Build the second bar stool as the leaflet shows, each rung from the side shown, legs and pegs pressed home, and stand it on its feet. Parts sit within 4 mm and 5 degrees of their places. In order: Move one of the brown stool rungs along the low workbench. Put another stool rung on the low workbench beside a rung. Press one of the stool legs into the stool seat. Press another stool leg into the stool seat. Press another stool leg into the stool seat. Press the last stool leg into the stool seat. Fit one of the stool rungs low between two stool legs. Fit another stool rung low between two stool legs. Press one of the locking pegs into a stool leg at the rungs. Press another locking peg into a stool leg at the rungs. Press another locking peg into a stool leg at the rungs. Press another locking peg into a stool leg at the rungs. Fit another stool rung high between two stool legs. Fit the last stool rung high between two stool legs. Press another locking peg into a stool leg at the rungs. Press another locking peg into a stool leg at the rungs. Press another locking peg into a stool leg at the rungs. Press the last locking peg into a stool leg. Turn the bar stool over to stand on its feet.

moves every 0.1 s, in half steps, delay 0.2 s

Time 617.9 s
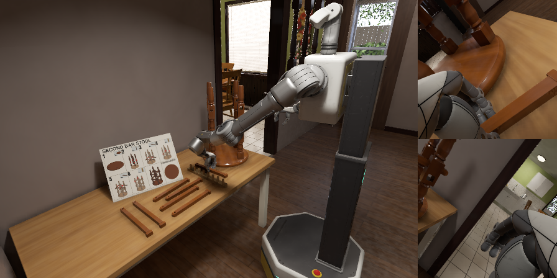C523 R626653687473594521426466558044t514521634i525581636m506581635r489582631e734576642 L494699600500600501435501424015t516465634i525434635m506434635r489434632e520607522

Lt503471488m500508496
Lt503471488
Lt503471488
Lt503471488
Lt503471488i497518493m499508497
Lt503471488
Lt503471488
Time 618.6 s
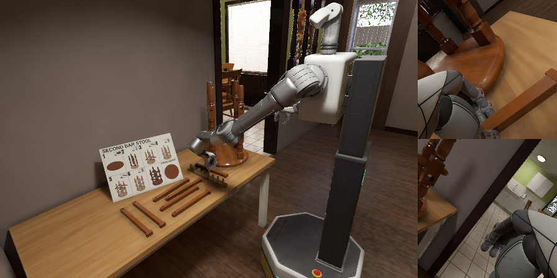C523 R626653687473594521426466558044t514521634i525581636m506581635r489582631e734576642 L494699600500600501435501424014t516465634i525434635m506434635r489435631e520607522

Lt503471488
Lt503471488
Lt503471488
Lt503471488
Lt503471489
L502484499t503471489
L502466499t502471488
L505446494t502471488
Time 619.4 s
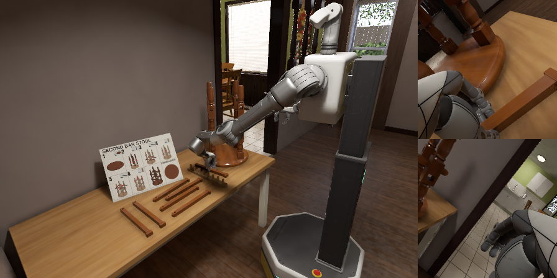C523 R626654687473594521426466558044t514521634i525581636m506581635r489582631e734576642 L494698600500600501435501424014t516465634i524434636m506434635r489435631e520607521

L512434486500496500500t502471488
L533442471500486500500t502471489e477502405
L560458456500476497500t502471489e490512386
L575470447500472497500t502471489
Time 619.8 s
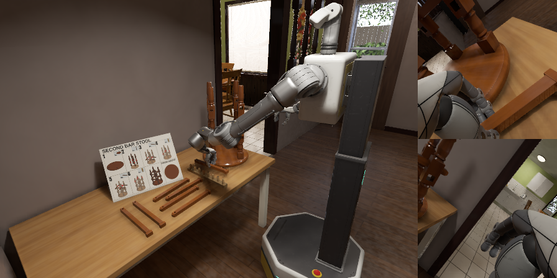C523 R626654687473594521426466558044t514521634i525581636m506581635r489582631e734576642 L497687598499600501438500421014t516465634i524434635m506434635r489435631e515606506

L577472446502470499500t502471488
L575476450502470499500t502471488
L572476457500470497500t502471488
L569476466499470498500t502471488
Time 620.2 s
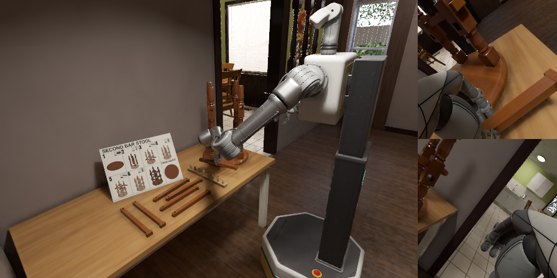C523 R626653687473594521426466558044t514521634i525581636m506581635r489582631e734576642 L510681588499600501454500411014t516465634i524434635m506434635r489435631e518611483

L569476476499470498500t502472489
L569474489500470500500t502472489
L567472500502470499500t502472489r500504499
L566474509500470500500t502472489
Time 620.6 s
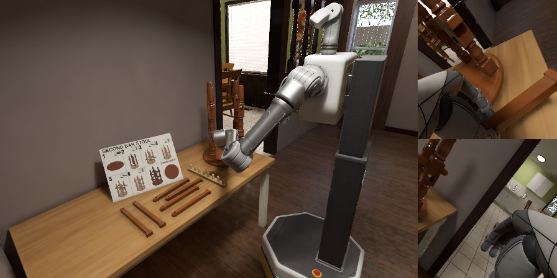C523 R626653687473594521426466558044t514521634i525581636m506581635r489582631e734576642 L524676582500600500474500403014t516465634i524434635m506434635r489435631e528618472

L563476511500470500500t501472489
L559476513500470500500t501472489
L559476513500470500500t501472489
L563476515500470500500t501472489
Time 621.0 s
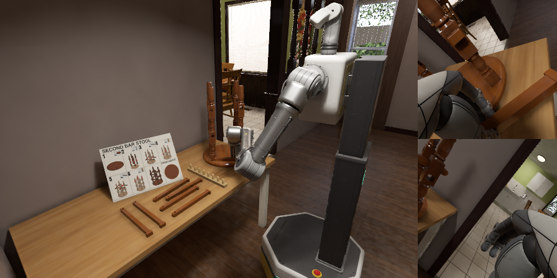C523 R626654687473594521426466558044t514521634i525581636m506581635r489582631e734576642 L539670585500600500498500400014t516465634i524434635m506434635r489435631e541628473

L567476517500470500500t501472489
L575474524498474501500t501472489
L582472534500478503500t501472489
L585474544500486503500t501472489
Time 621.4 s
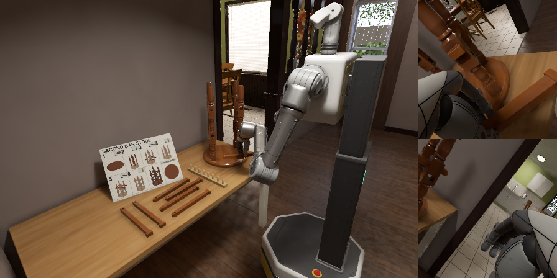C523 R626653687473594521426466558044t514521634i525581636m506581635r489582631e734576642 L550666588500600500518500402014t516465634i524434635m506434635r489435631e558636479

L581478552500494500500t501472489e544514570
L576480559t501472489e489498573
L571482562500506500500t501472489e465488578
L569482563500510500500t501472489e485490581
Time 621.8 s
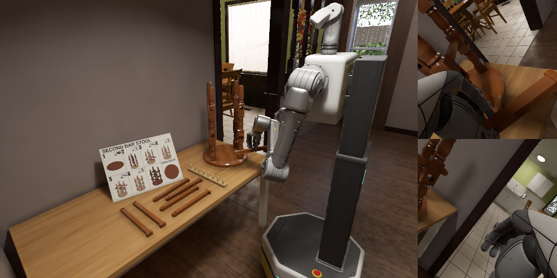C523 R626653687473594521426466558044t514521634i525581636m506581635r489582631e733576642 L567661598500600500526500404014t516465634i524434635m506434635r489435631e566640493

L574478567500510500500t500472489e515494584
L573478568500510500500t500472489e525492584
L567480570502512499500t500472489e523488582
L538486569502516499500t500472489
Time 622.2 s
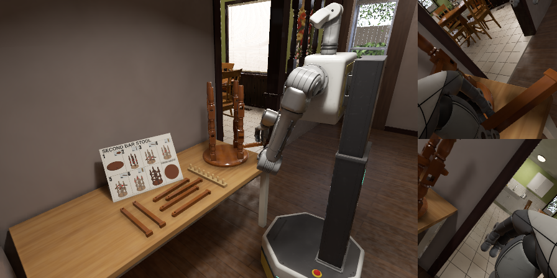C523 R626653687473594521426466558044t514521634i525581636m506581635r489582631e734576642 L584657614499600500520500402014t516465634i524434635m506434635r489435631e566638510

L507490564502518499500t500472489
L488494551503516500500t500472489
L486496535503512500500t500472489
L492496516t500472489
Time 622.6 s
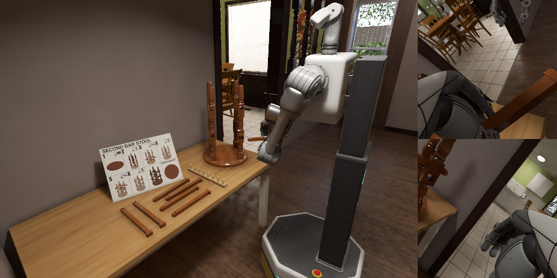C523 R626654687473594521426466558044t514521634i525581636m506581635r489582631e733576642 L589655626499600500510500400014t516465634i524434635m506434635r489435631e565634523

L498496504502502499500t500472489m500507497
Lt500472489
Lt500472489
Lt500472489
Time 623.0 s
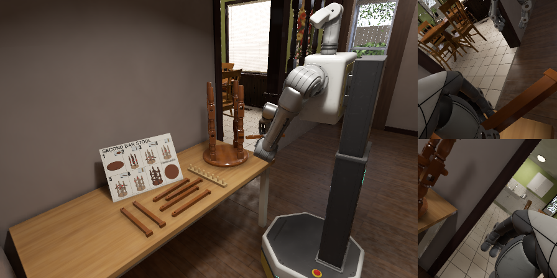C523 R626653687473594521426466558044t514521634i525581636m506581635r489582631e734576642 L587655630499600500506500400014t516465634i524434635m506434635r489435631e564633525

Lt499472489
L498500497502502499500t499472489
L495502496502508499500t499472489
L490502497502510499500t499472489
L489498498t499472489
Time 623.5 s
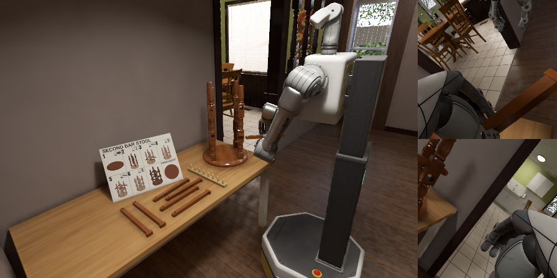C523 R626653687473594521426466558044t514521634i525581636m506581635r489582631e734576642 L587656630500600501503501400014t516465634i524434635m506434635r489435631e563633524

L489496498t499472489
L490496497t499472489
L490498497t499472489
L489498496t499472489
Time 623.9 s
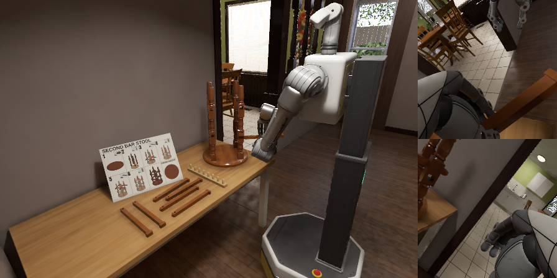C523 R626654687473594521426466558044t514521634i525581636m506581635r489582631e734576642 L585656630500600501501501400014t516465634i524434635m506434635r489435631e560632523

L488498497t499472489
L488498497t499472489
L488500497t499472489
L488500497t499472489
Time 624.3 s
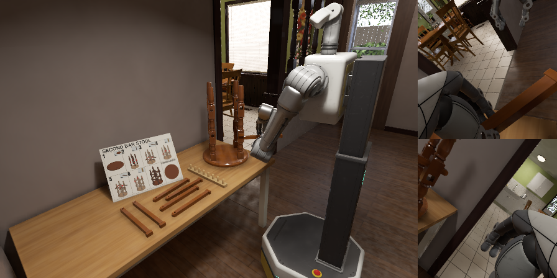C523 R626654687473594521426466558044t514521634i525581636m506581635r489582631e734576642 L582656630500600501501501400014t516465634i524434635m506434635r489435631e559632523

L489498496t499472489
L490496497t498472489
L490498497t498472489
L488498497t498472489
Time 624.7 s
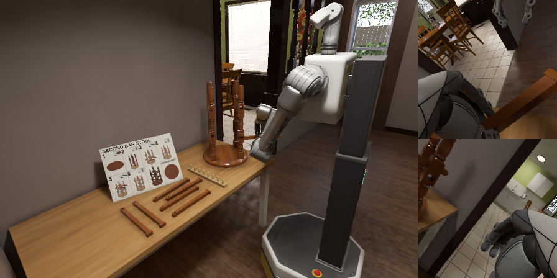C523 R626653687473594521426466558044t514521634i525581636m506581635r489582631e734576642 L580656629500600501501501400014t516465634i524434635m506434635r489435631e558632522

L488498497t498472489
L488496497t498472489
L488496497t498472489
L488496497t498472489r500505498
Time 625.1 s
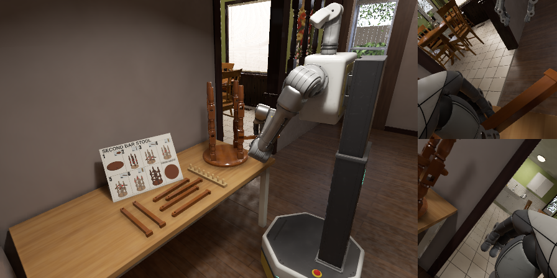C523 R626653687473594521426466558044t514521634i525581636m506581635r489582631e734576642 L577656629500600501501501400014t516465634i524434635m506434635r489435631e556631522

L488498497t498472489
L488498497t498472489
L488498497t498472489r500504499
L488498497t498472489
